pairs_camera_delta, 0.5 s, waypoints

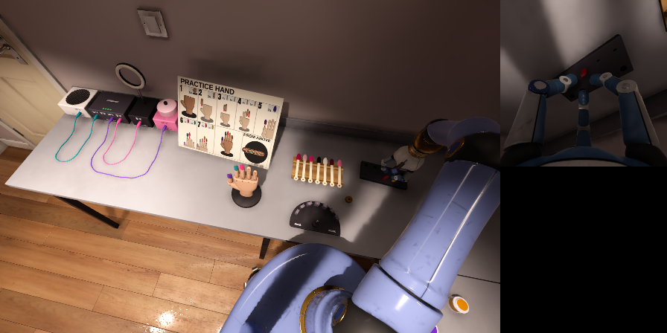R 545 21 857, 2 48 88, -13 -87 48, 23, tips 0 -20 147, 17 10 146, -17 10 147. Base. Head 33 59. Camera 826, 0 -51 -86

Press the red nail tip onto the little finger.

position x=+0 y=+0 z=+0 rotation rx=-2.4 ry=-16.7 rz=-26.9 grip=-1 thumb thumb_x=+0 thumb_y=+0 thumb_z=+0 index index_x=+0 index_y=+0 index_z=+0 middle middle_x=+0 middle_y=+0 middle_z=+0 | base forward=+0 left=+0 turn_left=+0.0
